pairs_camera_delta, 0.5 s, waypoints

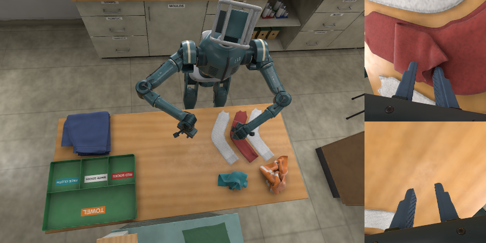R 20 78 1231, -8 39 92, -79 -59 18, 30. L 376 57 1413, 11 -6 99, -37 92 10, 26. Base. Camera 1323, 8 -38 -92

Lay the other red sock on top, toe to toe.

R: position x=+0 y=+0 z=+0 | L: position x=-3 y=+5 z=-18 grip=+4 | base forward=+0 left=+0 turn_left=+0.0
